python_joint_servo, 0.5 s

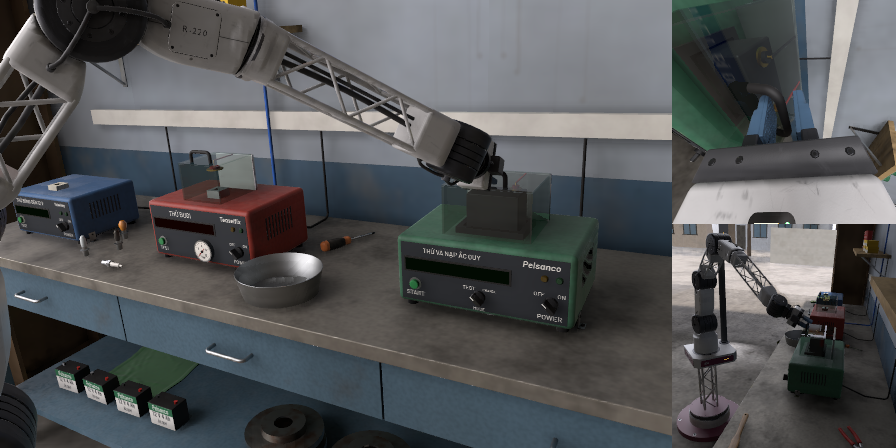R joints -10 7 27 86 91 32 -17, 963 260 1160, 64 64 -42, 30 30 91, 24. Camera 400 -825 1466, 20 93 -32, 97 -24 -7
arm.servo_j([-0.167, 0.118, 0.478, 1.500, 1.581, 0.555, -0.301])
arm.gripper.move(0.024)

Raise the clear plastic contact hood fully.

arm.servo_j([-0.166, 0.117, 0.479, 1.501, 1.581, 0.556, -0.302])
arm.gripper.move(0.014)
